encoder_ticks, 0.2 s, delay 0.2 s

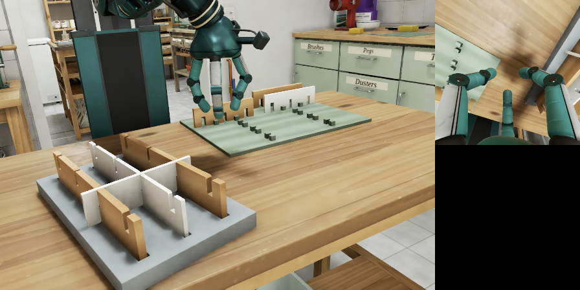R joints -19 -2 103 39 -93 103, 335 163 114, 0 0 -100, 19 -98 0, 46, tips 0 -31 153, 27 16 153, -27 16 153. Torso joints 840. Base. Camera 976 -11 289, -90 23 -36, 27 96 -6
1830,2021,3217,2497,992,3217,46,0,-31,153,27,16,153,-27,16,153,840,0,0,2048

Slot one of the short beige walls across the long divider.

1741,2011,3218,2509,929,3132,46,0,-32,152,27,15,153,-27,16,153,840,0,0,2048
